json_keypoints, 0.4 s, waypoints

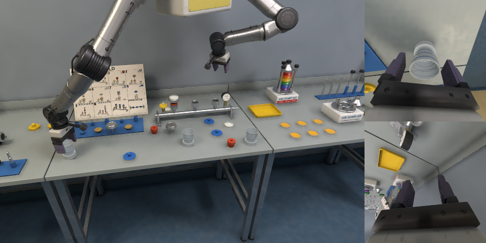R -10 -209 280, 9 -41 -91, 98 21 0, 53. L 229 602 66, 0 0 -100, -58 82 0, 80. Base. Camera -786 846 732, 61 -59 -52, -70 -71 -1
{"right": {"points": [-20.5, -159.7, 388.3, -45.7, -216.9, 279.5, 26.1, -201.6, 279.5]}, "left": {"points": [229.7, 602.4, 186.0, 200.6, 643.0, 66.0, 258.2, 561.6, 66.0]}, "base": [0.0, 0.0, 0.000]}

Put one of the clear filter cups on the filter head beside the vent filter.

{"right": {"points": [-20.4, -159.8, 388.4, -45.7, -217.0, 279.6, 26.1, -201.6, 279.6]}, "left": {"points": [229.6, 602.4, 185.9, 212.1, 626.8, 65.9, 246.6, 578.0, 65.8]}, "base": [0.0, -0.1, 0.000]}
